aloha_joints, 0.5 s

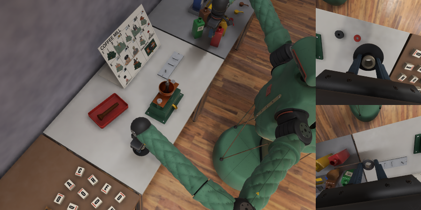R joints 116 68 -84 130 -62 106 -91, 509 -302 242, 0 0 -100, 38 93 0, 33. L joints 116 57 -110 97 104 -90 16, 790 398 127, 0 0 -100, 38 93 0, 39. Torso joints 482. Camera 691 897 1384, 4 -51 -86, -99 -15 4
[2.033, 0.994, -1.919, 1.700, 1.815, -1.579, 0.277, 0.36, 2.028, 1.178, -1.466, 2.274, -1.089, 1.843, -1.585, 0.30, 0.482]

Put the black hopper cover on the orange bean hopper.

[2.078, 0.931, -1.899, 1.718, 1.870, -1.608, 0.357, 0.30, 2.031, 1.176, -1.465, 2.271, -1.086, 1.847, -1.584, 0.00, 0.480]
